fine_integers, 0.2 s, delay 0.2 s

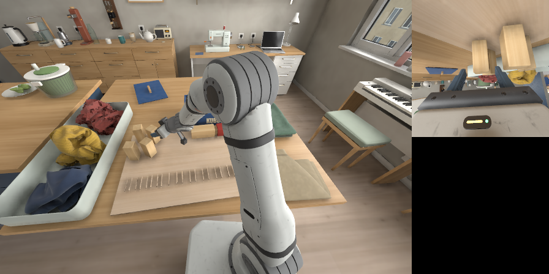R 535 420 955, 37 71 -60, -89 46 -1, 67. Base. Head 3 46. Camera 5 155 1465, 70 3 -72, 5 -100 0
53509,42034,95480,-11859,19473,5863,6739,0,0,0,492,7989

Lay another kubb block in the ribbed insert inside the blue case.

54647,44450,93151,-11865,19466,5872,2739,-16,4,-1,478,7989
